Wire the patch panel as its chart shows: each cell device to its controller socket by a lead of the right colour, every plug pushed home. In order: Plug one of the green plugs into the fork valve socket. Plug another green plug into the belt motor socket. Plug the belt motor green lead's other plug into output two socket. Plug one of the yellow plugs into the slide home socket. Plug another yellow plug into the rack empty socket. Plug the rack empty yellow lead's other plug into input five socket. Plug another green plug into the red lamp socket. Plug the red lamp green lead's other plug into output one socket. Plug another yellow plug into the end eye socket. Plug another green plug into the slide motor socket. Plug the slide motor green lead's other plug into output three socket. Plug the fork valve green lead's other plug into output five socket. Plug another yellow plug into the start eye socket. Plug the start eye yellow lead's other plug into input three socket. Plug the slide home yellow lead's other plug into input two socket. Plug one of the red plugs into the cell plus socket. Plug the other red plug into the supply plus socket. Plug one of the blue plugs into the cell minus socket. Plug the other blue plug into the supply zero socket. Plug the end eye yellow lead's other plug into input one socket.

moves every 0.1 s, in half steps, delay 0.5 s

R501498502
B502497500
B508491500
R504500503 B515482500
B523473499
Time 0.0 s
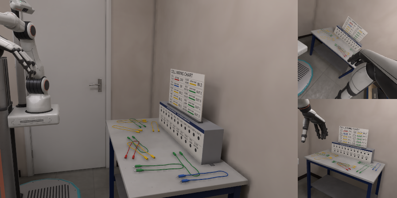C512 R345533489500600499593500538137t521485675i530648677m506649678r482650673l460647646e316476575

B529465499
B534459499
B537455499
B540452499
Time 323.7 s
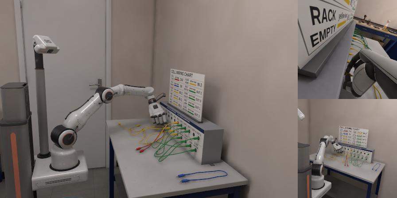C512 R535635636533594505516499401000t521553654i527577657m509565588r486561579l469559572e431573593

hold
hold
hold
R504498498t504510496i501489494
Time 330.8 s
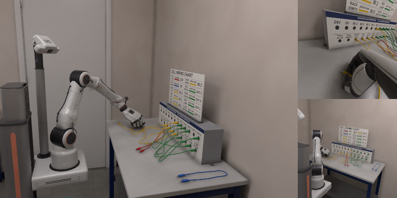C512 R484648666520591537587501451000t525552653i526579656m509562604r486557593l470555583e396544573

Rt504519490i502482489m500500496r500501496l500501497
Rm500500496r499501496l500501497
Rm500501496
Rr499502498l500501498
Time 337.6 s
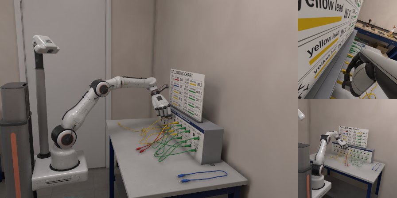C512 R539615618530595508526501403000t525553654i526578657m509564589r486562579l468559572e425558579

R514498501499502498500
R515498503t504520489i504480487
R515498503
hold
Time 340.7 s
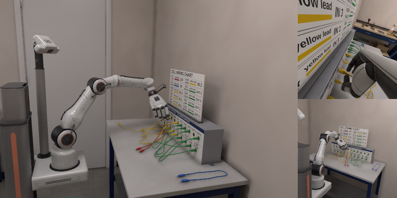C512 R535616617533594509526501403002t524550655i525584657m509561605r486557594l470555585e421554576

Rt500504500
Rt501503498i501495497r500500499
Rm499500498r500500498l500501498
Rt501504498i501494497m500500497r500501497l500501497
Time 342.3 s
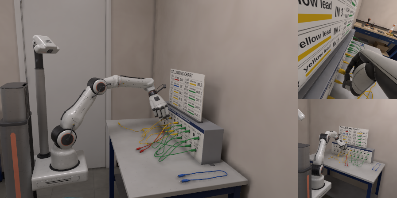C512 R535616617533594509525501403000t524555655i527575658m509562598r486558588l470557579e421555577

R512498505
Rt501513494i501485492m500500498
hold
Rt502513493i501484491r500500499l500500499
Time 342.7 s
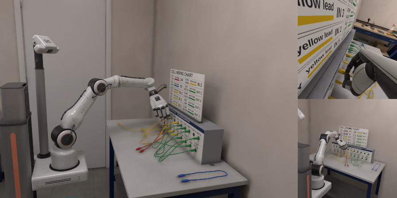C512 R536615617533594509525501403000t524555655i527576658m509562597r486558586l469557578e422556577

hold
R511500503t503514492i503484490m500500499r500500499
R512498505t500509495i499488492m500500502r500500501l501499501
R505498502t501498499i500502497m499499507r500499506l501498505
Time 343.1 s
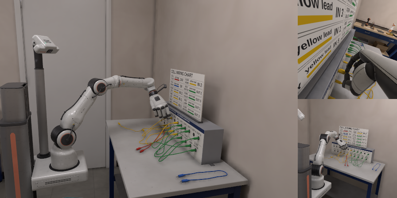C512 R537615617533594509525501403000t523556655i526576658m509562595r486559585l470558577e423556577

R502498499t502491501i499510499m500496507l500499505
R499498498t502489501i499511499m499500508r500500505l500500504
R496498497t500492501i498510501m500500503r500500503l501500502
R494500497i499503501m500501502r500500503l501500502
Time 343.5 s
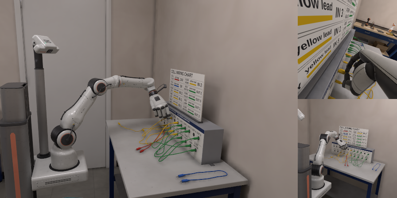C512 R537615617533594509525501403000t523556655i526576658m509562594r486559584l469558576e422556577

R493500495m500501502l501500502
R493498495i500499500r500499502l500500502
hold
hold
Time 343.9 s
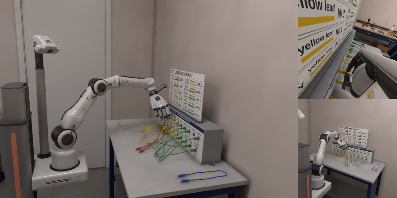C512 R537615618533594509525501403005t525547655i525586656m509561604r486558591l469556582e422555577

hold
R494486497t500499500i500500499
R486472496
R475456495500496500500
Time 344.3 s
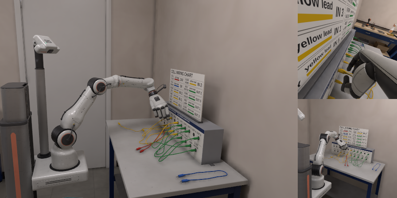C512 R536616617533594509526501403008t524546655i525588657m509561605r486558593l470556584e421554576

R465448498500490500500
R453448505501480497500
R445462511501470497500
R441474513501464497500
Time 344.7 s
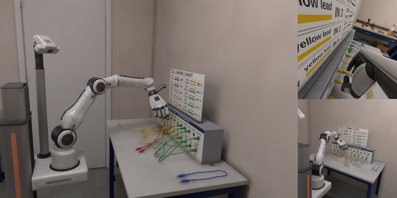C512 R535614617533594509525501403009t524545655i525588656m509562606r486557594l469556585e420553576

R443484512502464499500
R448492512502466499500
R450496513502466499500
R452498512502466499500
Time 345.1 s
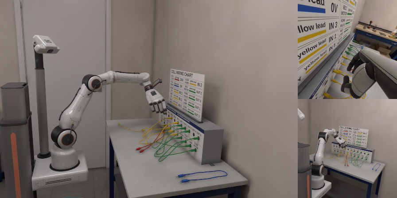C512 R526604618533593513536500407009t524545655i525588656m509562606r486557594l469556585e409546569

R451500510504464498500
R454504511504464498500
R454506511502466499500
R456512512502466499500
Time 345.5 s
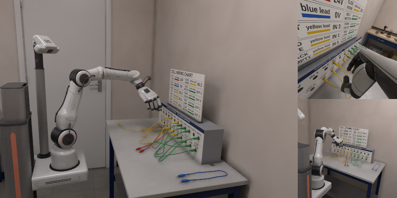C512 R514601622530593522560500420009t524545655i525588656m509562606r486557594l469556585e396539558

R460520510504464500500
R470534507503464501500
R480544506503466501500
R489554506504466500500
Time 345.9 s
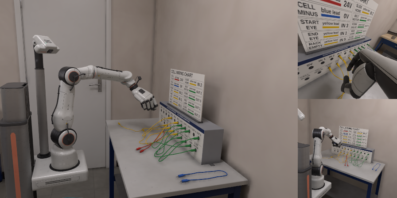C512 R505602625525592530578500437009t524545655i525588656m509562606r486557594l469556585e387537550

R495558503504466500500
R496564502504468500500
R499570503504474500500
R502572504502486499500
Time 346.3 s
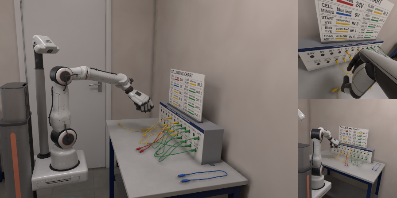C512 R495608629515592537593499463009t524545655i525588656m509562606r486557594l469556585e379537541

R504568503
R501552502
R500528500
R499514498
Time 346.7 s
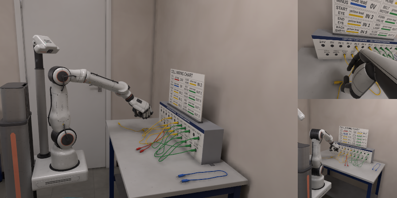C512 R493622630505591542599500488009t524545655i525588656m509562606r486557594l469556585e379537542

R501506497
R501502497
hold
hold
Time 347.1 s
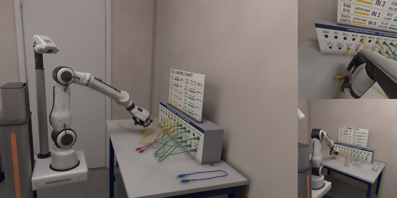C512 R494635631504591542600500492009t524545655i525588656m509562606r486557594l469556585e383537545

hold
R500506509
R501516520500504500500
R503528530500508500500
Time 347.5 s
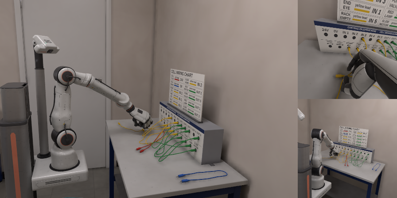C512 R494636631504591542600499492009t524545655i525588656m509562606r486557594l469556585e384537545

R505536534500508500500
R503536526
R500532513502502499500
R500524504
R500516500
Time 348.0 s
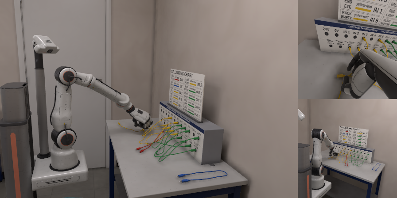C512 R494639634505591542599500489009t524545655i525588656m509562606r486557594l469556585e387537548

hold
R499504498
hold
hold
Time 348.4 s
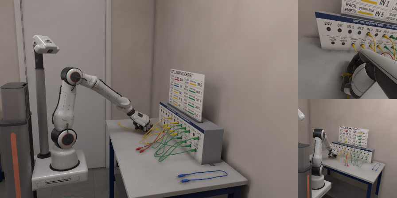C512 R495647640506591542599500487009t524545655i525588656m509562606r486557594l469556585e392538553

Rt499502501i500498501
Rt499504501i500496501
Ri500496500
Rt500503500i501495500
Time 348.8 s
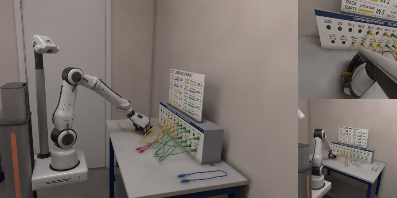C512 R495648640506590542599500486009t525546654i525588656m509562606r486557594l469556585e392538554

Rt500503500i501495500
Ri500495500
Rt499498500i500499500
Rt500506497i501493496m500500498r500500498l501500498
Rt501514493i503486492m500499495r500500496l501500496
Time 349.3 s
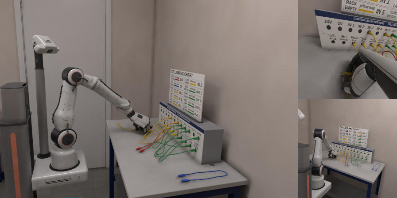C512 R495648640506590542599500486003t525549655i525585657m509562606r486557594l469556585e392538554

Rt502520490i504481489r500500496
Rm500500495r500500496l501501496
Rt502519491m500500495r500500496l501501496
Rr500500496
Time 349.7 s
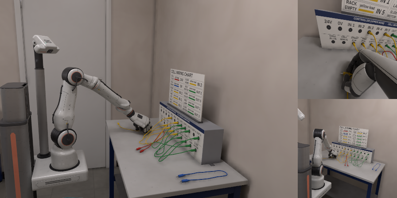C512 R495648640506590542599500486000t525550654i526581656m509562606r486557594l469556585e392538554

Ri504482491m500500496r500501496l500501497
Rt502519490m500500496r500501496l500501497
hold
R501496502t502520490i504482490m500501496r499501497l500501497
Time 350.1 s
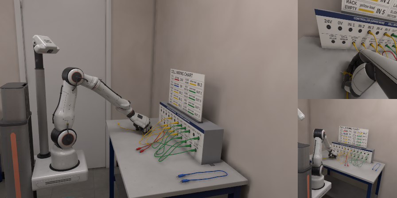C512 R495648640506590542599499486000t526552653i526578655m509561599r486557589l470557580e392538554

R502492508
R503488526t501519491m500501497r500502497l500501498
R506482545t501515493i503486493m500501497l500501498
R509466559t500511495i502490495m500501497r500502497l500501498
